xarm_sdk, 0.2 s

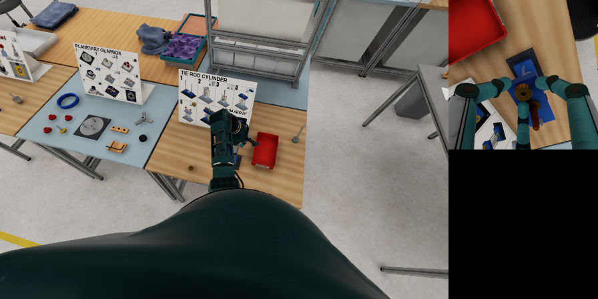R 546 57 958, 0 -1 -100, -55 84 -1, 41, tips 0 -29 152, 25 15 153, -25 14 152. Base. Camera 95 14 1720, 48 11 -87, 21 -98 0
arm.set_servo_cartesian([546.0, 56.6, 958.0, -179.7, -0.2, -146.9])
arm.set_gripper_position(238)
arm.move_thumb(0.0, -29.1, 152.2)
arm.move_index(25.4, 14.7, 152.6)
arm.move_middle(-24.8, 14.3, 152.1)
base.move(0.0, 0.0, 0.0)

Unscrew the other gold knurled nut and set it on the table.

arm.set_servo_cartesian([545.9, 56.6, 960.1, -179.7, -0.2, -155.4])
arm.set_gripper_position(239)
arm.move_thumb(0.0, -29.2, 152.1)
arm.move_index(25.6, 14.7, 152.6)
arm.move_middle(-24.7, 14.2, 152.1)
